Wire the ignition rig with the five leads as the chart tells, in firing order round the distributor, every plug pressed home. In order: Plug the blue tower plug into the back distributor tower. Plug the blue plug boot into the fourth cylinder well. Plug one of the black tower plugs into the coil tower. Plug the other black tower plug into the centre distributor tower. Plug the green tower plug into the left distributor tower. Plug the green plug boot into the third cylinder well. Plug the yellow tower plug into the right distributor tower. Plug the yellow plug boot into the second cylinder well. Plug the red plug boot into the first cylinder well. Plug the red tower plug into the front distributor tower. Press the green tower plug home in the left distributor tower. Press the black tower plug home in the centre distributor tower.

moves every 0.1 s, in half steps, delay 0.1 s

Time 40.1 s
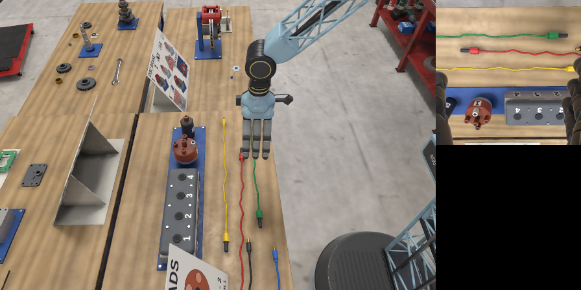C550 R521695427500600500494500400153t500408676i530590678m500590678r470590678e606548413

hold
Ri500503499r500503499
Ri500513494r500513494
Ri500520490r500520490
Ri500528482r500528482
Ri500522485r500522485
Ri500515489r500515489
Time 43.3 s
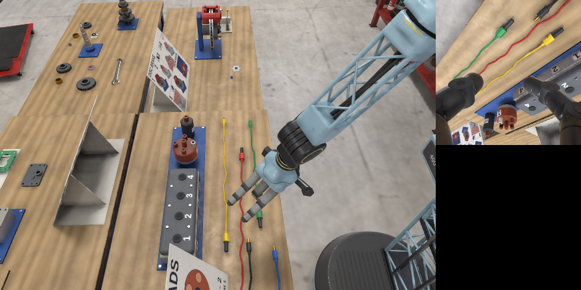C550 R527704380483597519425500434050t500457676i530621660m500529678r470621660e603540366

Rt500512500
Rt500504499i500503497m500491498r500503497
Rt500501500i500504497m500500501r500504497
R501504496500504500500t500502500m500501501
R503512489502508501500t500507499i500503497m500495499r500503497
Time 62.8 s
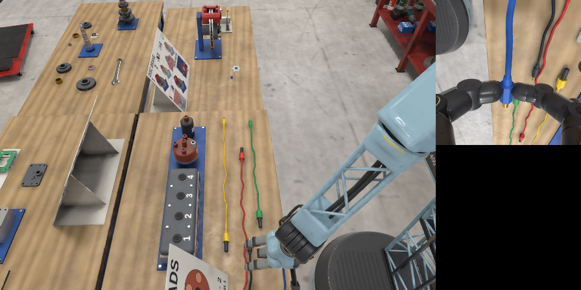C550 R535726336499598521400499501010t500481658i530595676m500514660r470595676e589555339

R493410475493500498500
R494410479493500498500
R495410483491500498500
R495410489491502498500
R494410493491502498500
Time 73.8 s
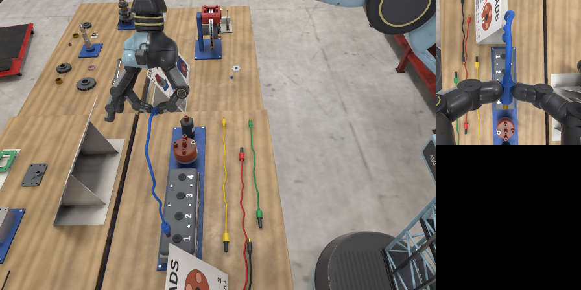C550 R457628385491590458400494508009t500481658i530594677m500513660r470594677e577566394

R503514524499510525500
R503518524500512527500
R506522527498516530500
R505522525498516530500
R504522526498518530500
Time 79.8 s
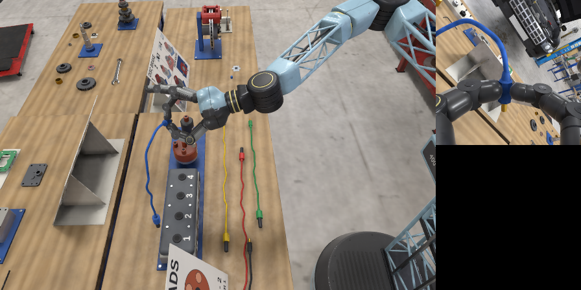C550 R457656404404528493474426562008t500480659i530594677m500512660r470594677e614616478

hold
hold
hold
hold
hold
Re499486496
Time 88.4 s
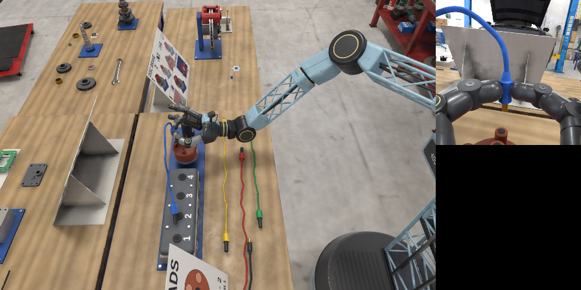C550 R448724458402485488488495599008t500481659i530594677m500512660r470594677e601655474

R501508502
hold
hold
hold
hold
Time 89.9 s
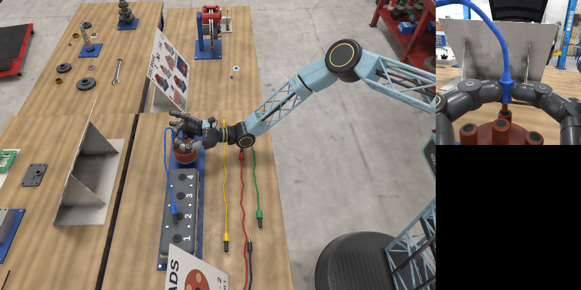C550 R448732457402486488488499599008t500481659i530594677m500512660r470594677e599661472

R500510500
R499510498
R499506498
hold
hold
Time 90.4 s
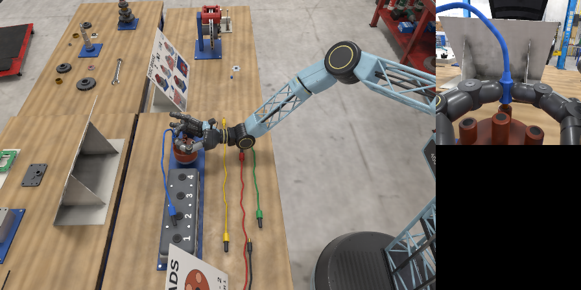C550 R448733457402485488488499599008t500481658i530594677m500512661r470594677e599663472

R499504498501500498500
R500504500501500496500
R500504500500500494500
R502504499500500492500
R502504499501500489500
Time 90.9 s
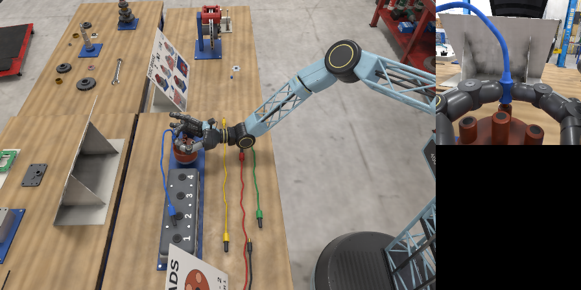C550 R448734457401488488488499599008t500481658i530594677m500512661r470594677e599661472

R502506499500500487500
R500506500502500487500
R500506500502500487500
R500506500500500487500
R502506499500500487500
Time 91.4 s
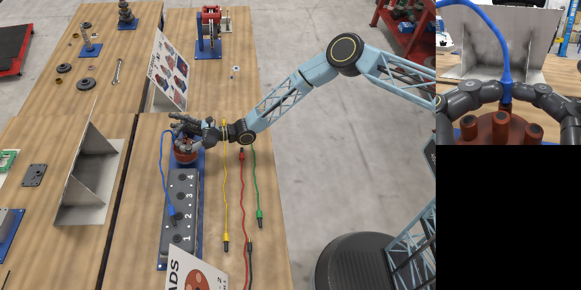C550 R448734457401498488488498599008t500481658i530594677m500513661r470594677e599655473

R502508499
R500506500500500494500
hold
hold
hold
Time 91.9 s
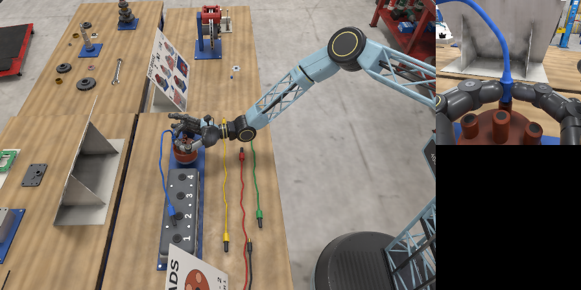C550 R448735457401504488488499599008t500481658i530594677m500513661r470594677e599651473

hold
R500508500
R500510500
R500512500
R502514499
R502516499
R500514500
R500514500
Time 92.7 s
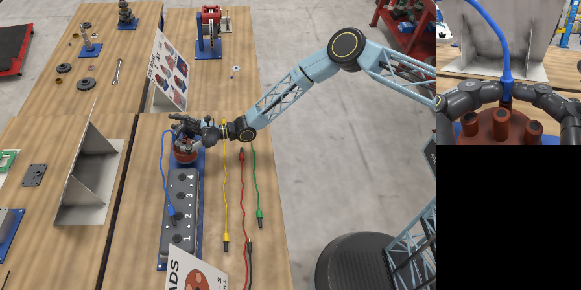C550 R448735457401504488488499599009t500481658i530594677m500513661r470594677e598651473

hold
R500516500
hold
hold
hold
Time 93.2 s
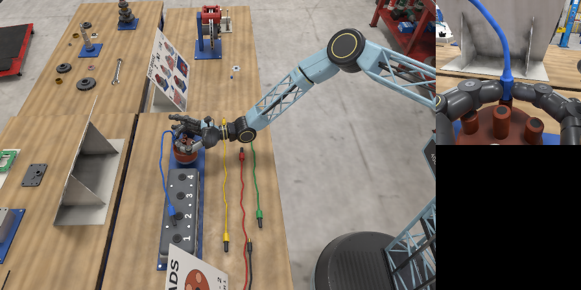C550 R448736457401504488488499599009t500481658i530594677m500513661r470594677e598652472

R498504501t500512493m500483490
R498502501t500504498m500494497
R498500501t500499500m500500501
R498498501m500501500
R496496501t500499500
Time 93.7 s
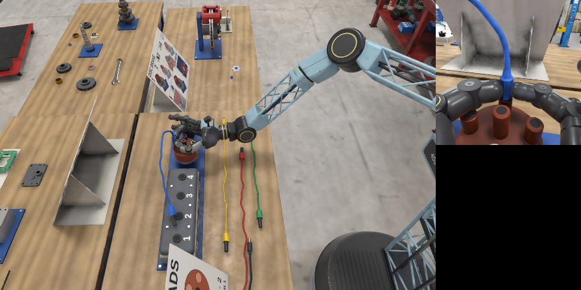C550 R448736457401505488488499599009t500480659i530594677m500513661r470594677e598651473

R496492499t500498500m500502500
R491492498t500496500m500504500
R489492497t500493500i500510495m500509500r500510495e498504499
R489496497t500492500i500517491m500508499r500519490
R493498498t500495499i500523486r500520489
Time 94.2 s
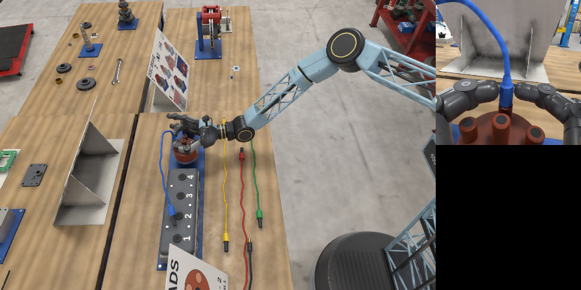C550 R446735457401504488488499599020t500476658i530599675m500519661r470599674e598651472

R496500499t500500499i500519487m500502499r500516489
R498500501t500503500i500512490r500512490
Rt500503500i500508493r500509492
Rr500510491
Rt500502500i500504497m500498500r500508493
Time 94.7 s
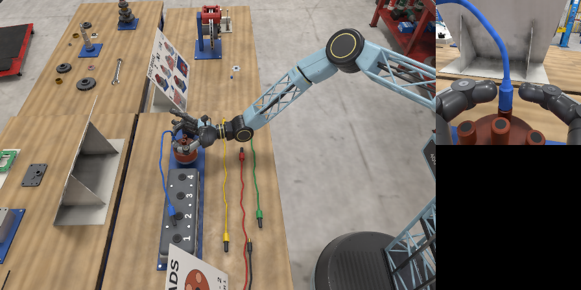C550 R445735457401504488488499599024t500475658i530622659m500522660r470618663e597652472

Rt500505500m500495500r500506495
hold
Rt500504500m500495500
Rt500498500m500495500
Rm500495500
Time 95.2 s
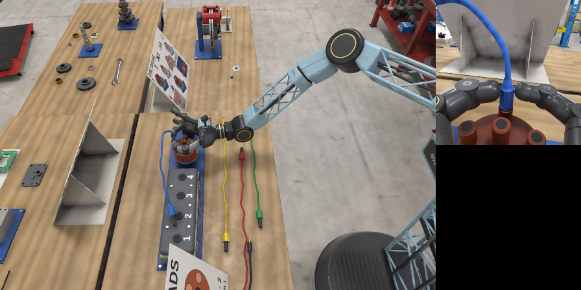C550 R445735457401504488488499599015t500479658i530625657m500517660r470624657e597652472

R500500500t500500499m500499500
Rt500508496i500497502m500491494r500498502
Rt500514493i500494505m500482488r500494505
Rt500518490i500492506m500476483r500491508
Rt500516492i500492506r500492507
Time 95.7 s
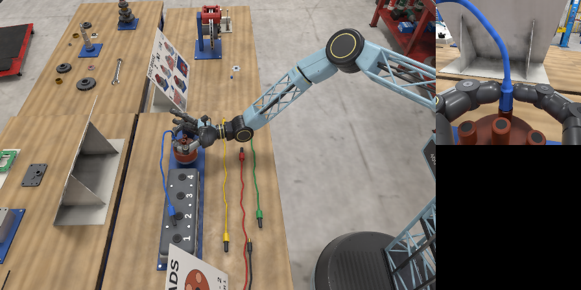C550 R445735457401504488488499599011t500480657i530621660m500514659r470621660e597652472

R501502502t500516492i500492506m500475485r500492506
R501504502i500492505r500492506
R501506502i500492505r500494504
R500508500i500492505m500475484
R500510500i500492505
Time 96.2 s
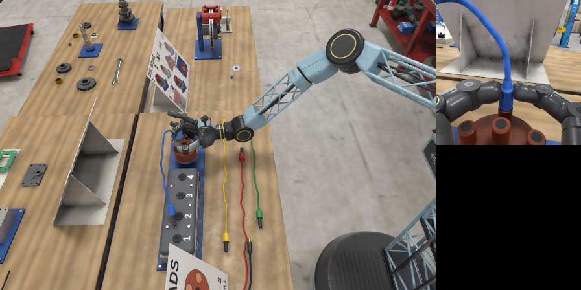C550 R445735457401504488488499599010t500481657i530609668m500514659r470607671e597652472

R500512500i500492505r500502499
R500514500i500492504
R500514500i500492504
hold
hold
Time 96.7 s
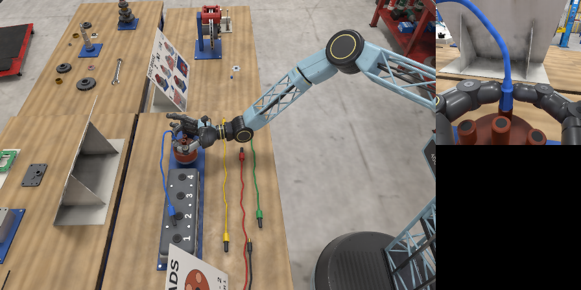C550 R445735457401504488488499599010t500481657i530597675m500514659r470606671e597652472

hold
R500508500
R502506499
R500502500
R500500500
R500498500
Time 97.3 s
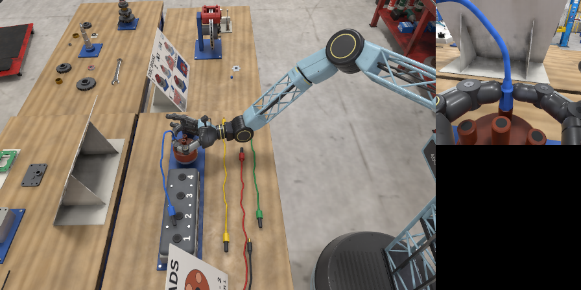C550 R445735457401505488488499599010t500481657i530595676m500514659r470607671e597652472

R500496500
hold
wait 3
R500492500
hold
hold
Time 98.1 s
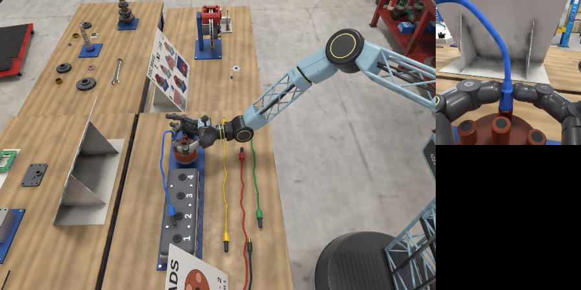C550 R445735457401504488488499599010t500481657i530595676m500514659r470607671e597652472

R502494501t500508496m500486493r500501500
Rt500500499m500499500
R504490501t500499500m500499500
R508482500m500500499r500500501
R515476500t500500499m500500499
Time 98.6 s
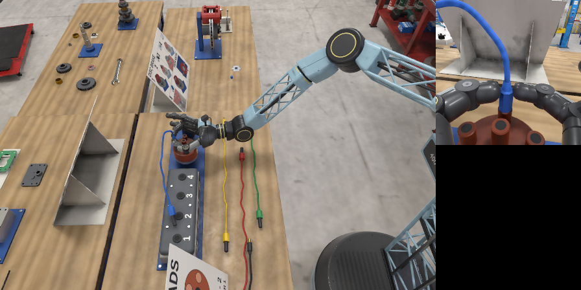C550 R446733457401504489488499599013t500479657i530595676m500515660r470607671e598650472

R519474501t500499499m500501499
R526470503t500495500i500512494m500507500r500507495
R536468502t500492501i500517491m500511501r500507495
R543468504t500490501i500520488m500512501r500514489
R541474505t500493501i500516489r500510492
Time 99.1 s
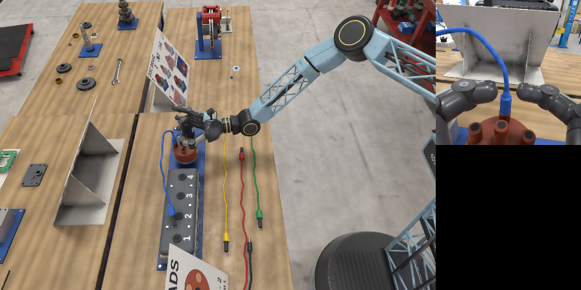C550 R452726458401504489489499599025t500474657i530608670m500522660r470610669e603643475

R526484503t500497500i500513490m500505500
Rr500506495
Ri500505496
Rt500500501r500505496
Rr500505496
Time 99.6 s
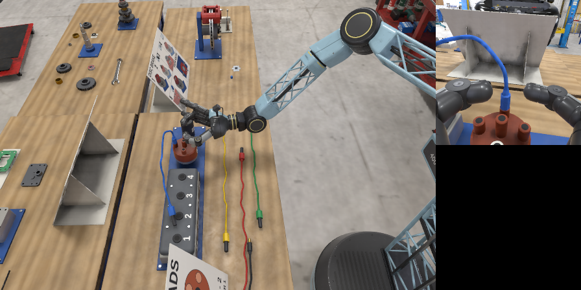C550 R457723458401505488488499599036t500469657i530624658m500528660r470616664e607638478

Rr500505496
R500502500i500502498r500505496
Rr500505496
hold
hold
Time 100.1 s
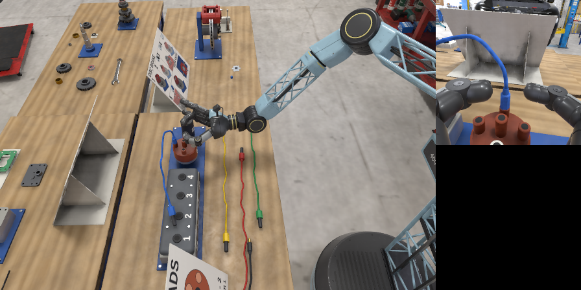C550 R457723458401504488488499599036t500469658i530623659m500529660r470623659e607639478

R517488487502510491500e522484512
R534476473501518483500
R544466464500522479500
R539472461498524480500
R534474459498524478500
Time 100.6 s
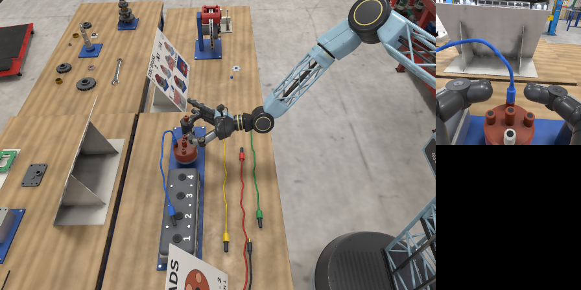C550 R463719454401515501501500600036t500469658i530623659m500529660r470625657e610629479

R534472459498526478500
R529468458497528476500
R522474456497528476500
R512476455495528476500
R505480455493528477500
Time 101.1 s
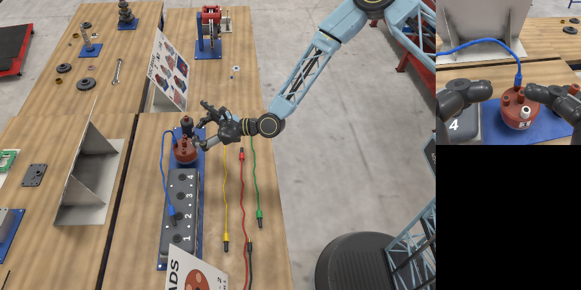C550 R471713444408534522523501597036t500469658i530623659m500529660r470625657e602603466

R497480455493530477500
R495482454493530477500
R492482452491530478500
R492484452491530478500
R492484452489530478500
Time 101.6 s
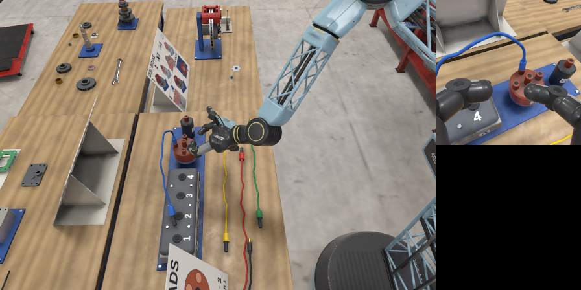C550 R471709433424552539547501588036t500469658i530623659m500529660r470625657e589586446

R492486450488530481500
R491486448488530481500
R491488448486530481500
R490488447487530483500
R491488448485530484500
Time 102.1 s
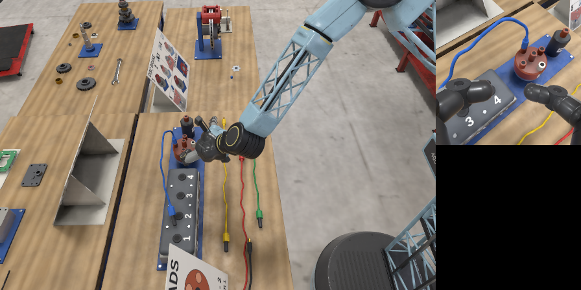C550 R470706420445568549568501574036t500469658i530623659m500529660r470625657e581578428

R489490447485530484500
R487492448483530486500
R489494447483530486500
R491496448482530489500
R489500447482528489500
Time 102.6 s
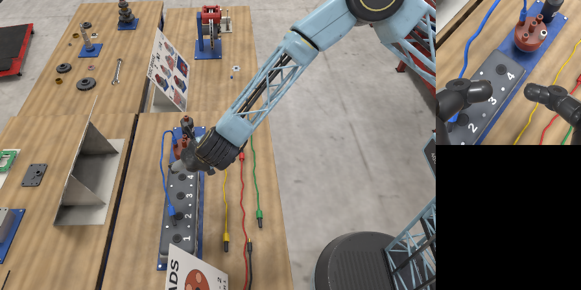C550 R468704407468580550585500553036t500469658i530623659m500529660r470625657e573581419

R484512446480528489500e466548485
R475524445481528491500
R470536446481528491500
R463546446479528494500
R461558447480528496500
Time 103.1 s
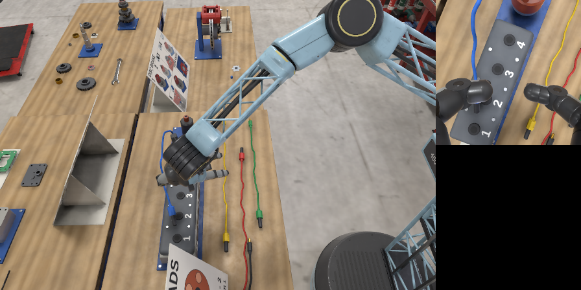C550 R463710393487590541595500530036t500469658i530623659m500529660r470625657e564593413

R462560451482526497500
R466554456485522498500
R472544462487516500500
R481534472490512501500
R488522481492508500500
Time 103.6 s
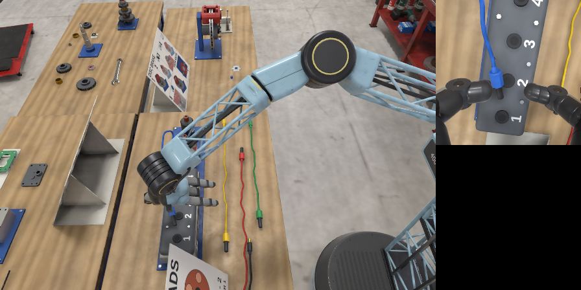C550 R455724380498596529600499509036t500469658i530623659m500529660r470625657e553614405

hold
hold
hold
hold
R500500500499496502500
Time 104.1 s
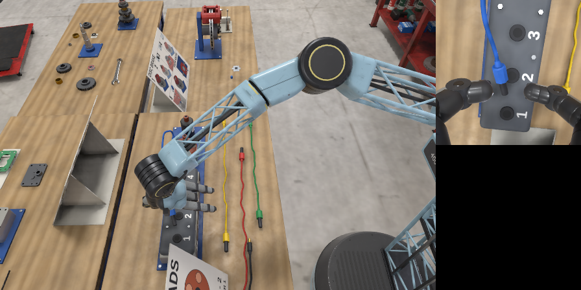C550 R454725379498596527600500507036t500469658i530623659m500529660r470625657e553616404

R500502500499492504500
R501504502498488507500
R501506502497486509500
R500510506495482512500
R500512506496478514500
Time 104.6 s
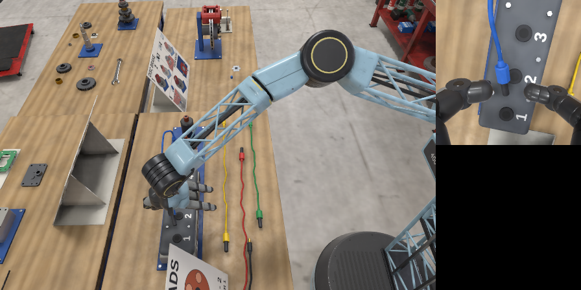C550 R454727379489596525598507518036t500469658i530623659m500529660r470625657e555613410

R500518506493476512500
R498524507493476512500
R493536511495480510500
R489544512494486508500
R490544507495492506500
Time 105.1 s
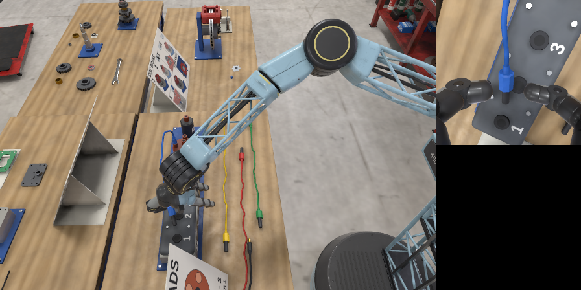C550 R452735381476596517592517535036t500469658i530623659m500529660r470625657e558614418

R492536507
R495528504
R494520502
R496510501
hold
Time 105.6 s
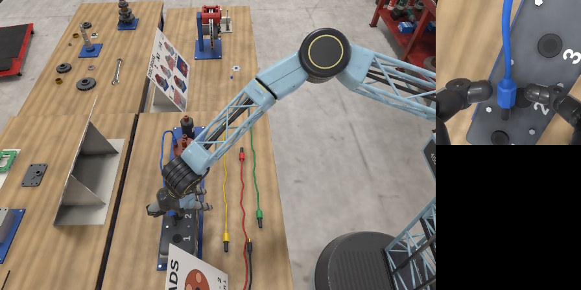C550 R450741382475595516591518536036t500469658i530623659m500529660r470625657e557618418

hold
R501502502t500502500i500502498m500498500
R499504502t500505500m500495500
hold
Rt500504500m500495500
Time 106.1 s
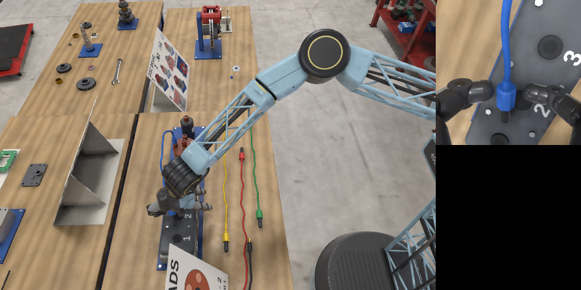C550 R450742383474595516591519536031t500472658i530622659m500526660r470625657e557619418

Rt500503500m500495500
Rm500495500
Rt500503500m500495500
Rt500504500m500495500
Rm500495500
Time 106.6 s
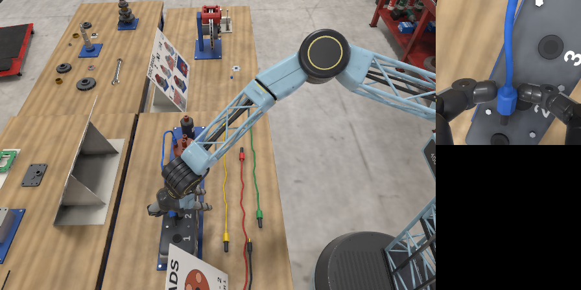C550 R450742383474595516591519536021t500476658i530622660m500519660r470625657e557619418

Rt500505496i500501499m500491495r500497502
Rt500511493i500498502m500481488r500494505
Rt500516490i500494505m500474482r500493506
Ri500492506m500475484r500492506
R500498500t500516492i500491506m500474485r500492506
